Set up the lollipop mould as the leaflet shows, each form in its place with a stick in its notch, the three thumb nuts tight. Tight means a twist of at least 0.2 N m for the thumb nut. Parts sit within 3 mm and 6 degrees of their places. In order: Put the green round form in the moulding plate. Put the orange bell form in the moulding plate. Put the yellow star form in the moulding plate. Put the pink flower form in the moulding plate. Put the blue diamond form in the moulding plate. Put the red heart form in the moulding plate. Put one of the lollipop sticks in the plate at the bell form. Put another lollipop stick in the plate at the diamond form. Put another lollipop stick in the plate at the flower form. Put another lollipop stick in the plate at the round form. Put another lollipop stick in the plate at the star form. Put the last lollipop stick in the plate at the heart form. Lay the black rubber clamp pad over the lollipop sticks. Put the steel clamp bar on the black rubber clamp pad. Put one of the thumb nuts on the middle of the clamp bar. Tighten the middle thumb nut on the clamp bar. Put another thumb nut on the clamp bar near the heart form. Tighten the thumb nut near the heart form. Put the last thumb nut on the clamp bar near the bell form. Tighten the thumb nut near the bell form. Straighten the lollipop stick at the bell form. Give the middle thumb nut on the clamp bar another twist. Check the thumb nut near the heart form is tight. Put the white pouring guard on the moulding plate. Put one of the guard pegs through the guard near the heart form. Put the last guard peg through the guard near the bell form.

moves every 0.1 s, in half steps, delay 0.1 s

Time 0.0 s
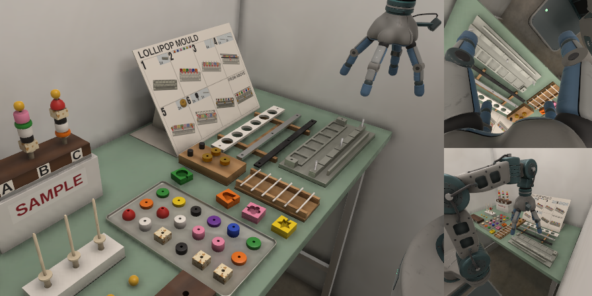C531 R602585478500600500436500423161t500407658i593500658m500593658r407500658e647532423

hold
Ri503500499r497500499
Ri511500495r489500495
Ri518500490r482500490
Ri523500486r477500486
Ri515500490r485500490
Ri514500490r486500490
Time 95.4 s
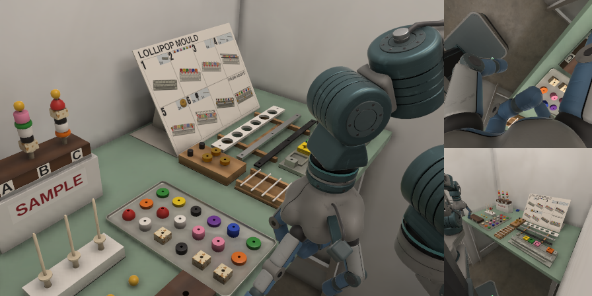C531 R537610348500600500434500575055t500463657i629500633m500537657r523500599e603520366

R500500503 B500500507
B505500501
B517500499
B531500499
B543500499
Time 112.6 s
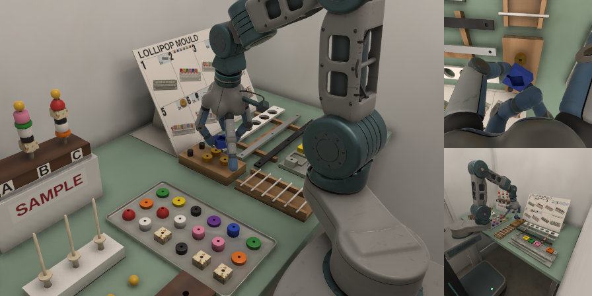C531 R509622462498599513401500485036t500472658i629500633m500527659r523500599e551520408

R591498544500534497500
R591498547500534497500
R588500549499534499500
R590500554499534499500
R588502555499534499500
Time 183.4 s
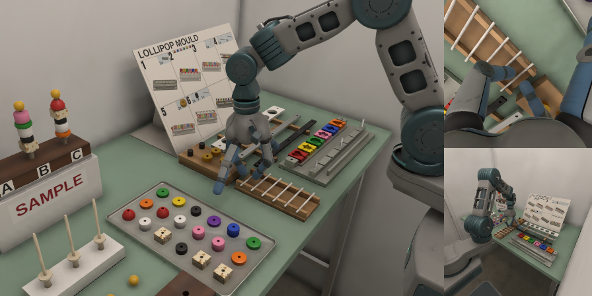C531 R523636446511599492421514560012t500483656i623500639m500514655r377500639e572530430

R500514500t500513493i494500505m500480488r505500504
R501510501t500500502i501500499m500503503r499500499
R500508500t500498502i501500500m500502502r499500499
R500506500t500495504i504500497m500509506r496500497
Rt500499500i501500500m500499500r501500500
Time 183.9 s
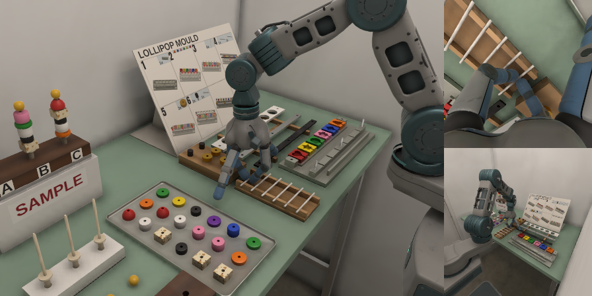C531 R523639446511599492421514560002t500488655i623500640m500509654r378500639e570531431

Rt500501499i498500502m500498499r503500503
Rt500504498i496500503m500494497r506500505
Ri495500505m500495497r507500505
Rt500503499i493500505m500494497r507500505
Ri493500505r507500505
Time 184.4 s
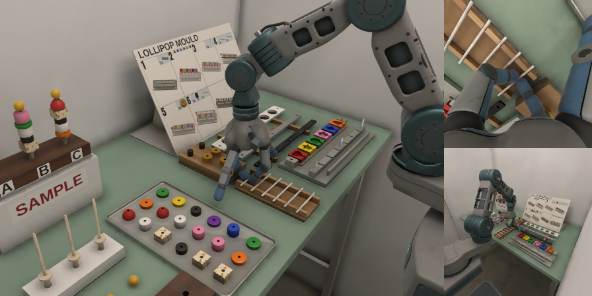C531 R523639446511599492421514560001t500489655i619500643m500508654r383500644e570531431

Ri493500505m500496498r507500505
Ri493500505r507500505
Ri493500505m500497499r507500505
Ri493500505r507500504
Ri493500504r508500504
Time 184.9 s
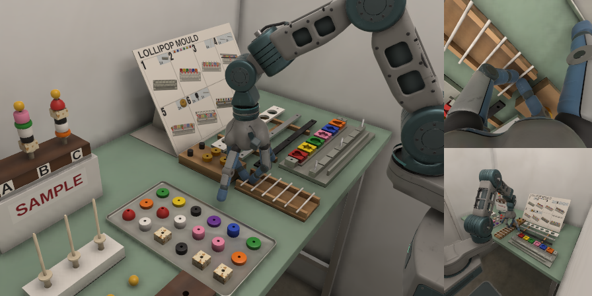C531 R523639446511599492421514560000t500489655i607500651m500508654r394500652e570531431

hold
R500496500r506500503
R500492500t500501500i496500502
R500486500i496500502
R500484500i496500502
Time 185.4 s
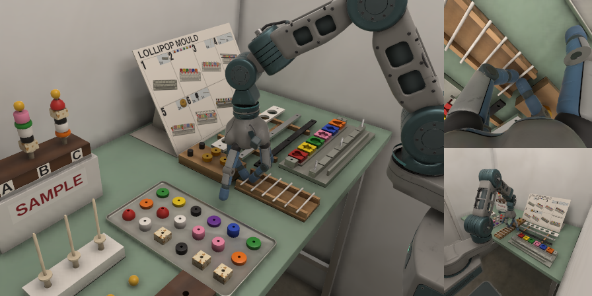C531 R523638446511599492421514560000t500489655i601500654m500508655r402500655e570531431

R500482500t500502499i497500501
R499482499t500503499
R500482500
R500484500
R500488500m500496498
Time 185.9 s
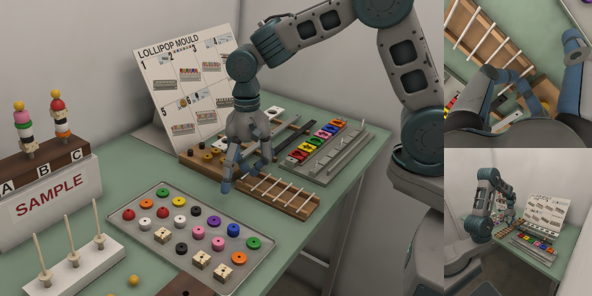C531 R523633446511599492421514560000t500489656i598500656m500508655r403500656e572529430

hold
hold
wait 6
R508494506500504500500
R515488513500508500500
R527478524503514500500
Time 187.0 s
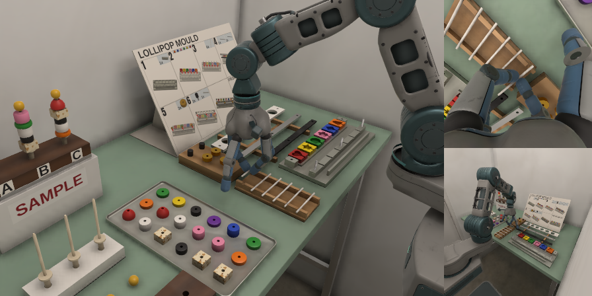C531 R524632446511599491422514561000t500489656i598500656m500508655r403500656e575528430

R537474531503522500500
R546480539503528500500
R553488546503532500500
R556496546503534500500
R557498548503536500500
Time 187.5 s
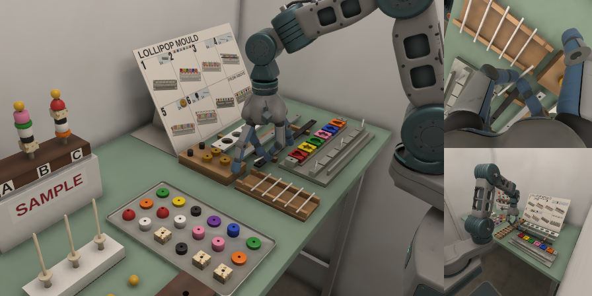C531 R535627456508599492439511578000t500489656i598500656m500508655r403500656e585524433

R556500546503536500500
R556500546503536500500
R554500548504534502500
R557498548504534502500
R559498549503536500500
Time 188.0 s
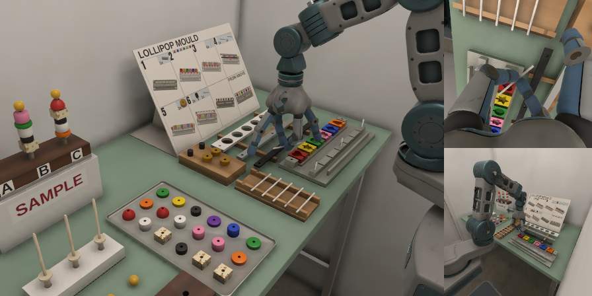C531 R550627469504600493468508594000t500489656i598500656m500508655r403500656e595522436

R557500548503536500500
R556502546503536500500m500497499
R556500546506536500500
R554500548506534500500
R554500548504534502500m500496498
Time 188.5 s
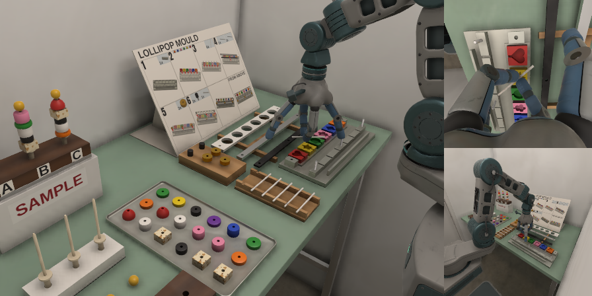C531 R564627481502600495498505600000t500489656i598500656m500508655r403500656e601522438

R556500546503536500500t500503499
R557500548503536500500
R554500548504534502500
R554498548504534502500t500503498m500495498
R553498546506536500500
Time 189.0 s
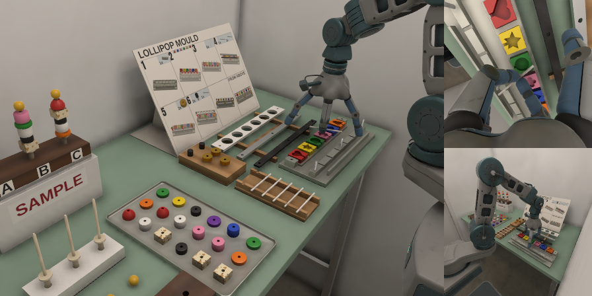C531 R580627495499600498533502594000t500490656i598500656m500508655r403500656e609522443

R552500545504534499500e525504521
R549504542503528500500
R549506539501524501500
R545510537503516500500
R544514536503510500500
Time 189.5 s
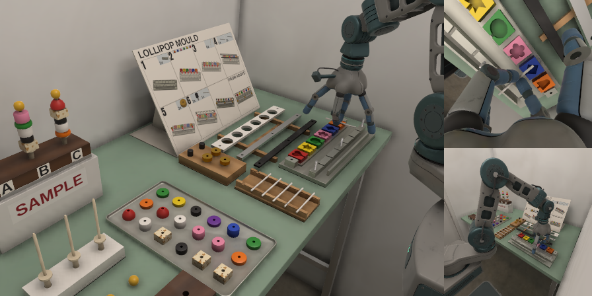C531 R594628507498600501557501582000t500490655i598500656m500508655r403500656e615524450

R539516534501506501500t500503499
R538516530500504500500
R530514527501504499500m500495497
R525514521
R515516513
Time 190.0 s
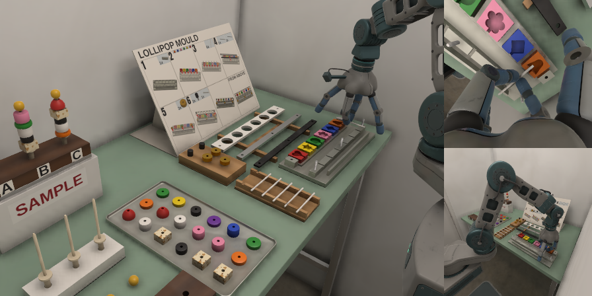C531 R603632515498600501561500579000t500490656i598500656m500508655r403500656e618526456

R507518505
R501516501
R500512500
R500506500
hold
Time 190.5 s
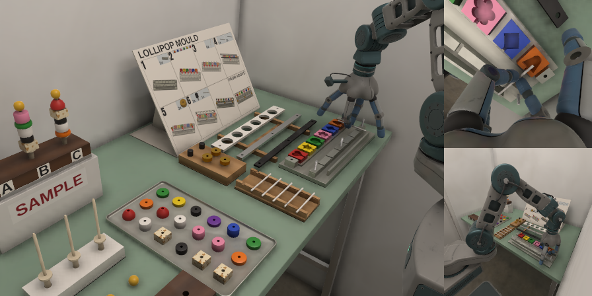C531 R605636517498600502561500579000t500490656i598500656m500508655r403500656e618527459

hold
R500500500
R500500500499502501500
R500502500
R503504500500502500500
R501506499
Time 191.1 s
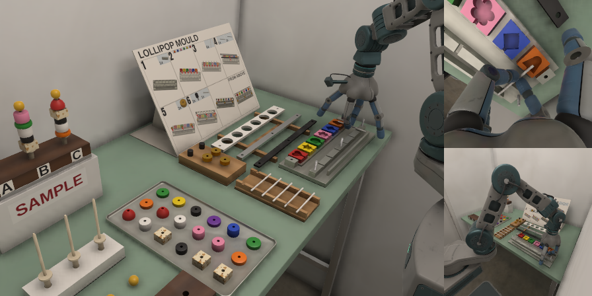C531 R605636516498600501562500578000t500490656i598500656m500508655r403500656e618528459

R501506499
R500506500
R500506500
R500506500
R500504500
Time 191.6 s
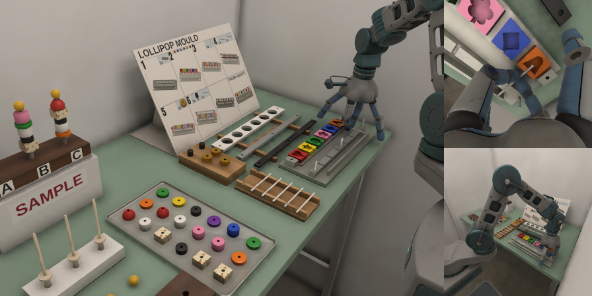C531 R605638516498600501563500578000t500490656i598500656m500508655r403500656e618528460

R500502500
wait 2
Rt500502499m500498499
Rt500499500m500499500
Rt500498500m500502500
Rt500496500m500504500
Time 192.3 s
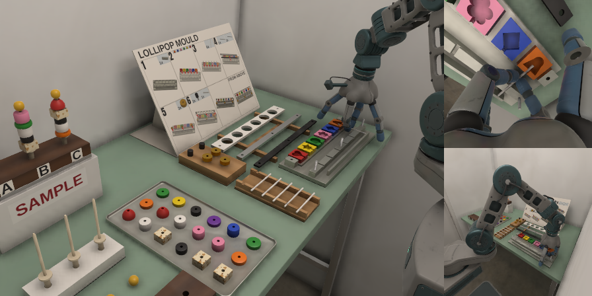C531 R605638516498600502563500578000t500489656i598500656m500508656r403500656e618528460

hold
Rt500498500m500502500
Rt500499501i512500493m500504501r487500493
Rt500498501i515500492m500504501r485500491
Rt500498501i519500488m500504502r482500489
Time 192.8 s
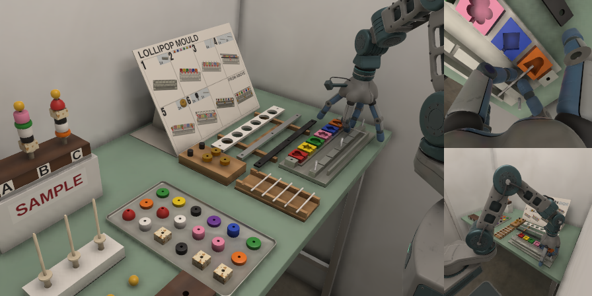C531 R605638516498600501563500578008t500485656i599500655m500512656r401500655e618528460

Ri516500489m500503501r486500490
Ri512500491m500502501r489500491
Ri507500494r492500493
hold
R500494500i502500498
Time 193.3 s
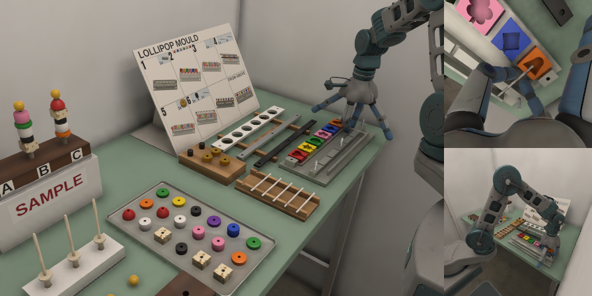C531 R605638516498600502563500578014t500484657i622500640m500516657r378500640e618528460

R500484500r498500499
R493472493
R481466479500496500500
R465464464500492500500
R448468452497486500500
